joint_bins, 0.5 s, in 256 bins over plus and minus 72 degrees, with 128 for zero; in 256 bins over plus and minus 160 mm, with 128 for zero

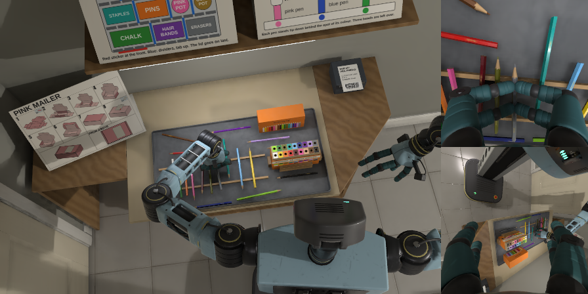R joints 80 77 -55 123 -46 93 134, 320 -187 373, -22 55 -80, -12 80 59, 112, tips 19 -66 131, 19 66 131, -19 66 131, -19 -66 131. L joints 62 63 -87 92 -104 68 -44, 457 348 22, 0 0 -100, 26 -96 0, 0, tips 19 7 108, 19 -7 108, -19 -7 108, -19 7 108. Torso joints 705. Base. Camera -169 115 1729, 38 12 -92, 6 -99 -10

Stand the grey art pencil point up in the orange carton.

128 128 128 128 128 128 128 255 128 128 128 128 128 128 128 128 128 128 128 128 128 128 128 128 128 129 128 0 128 126 126 128 131 126 128 131 126 128 125 126 128 128 128 128
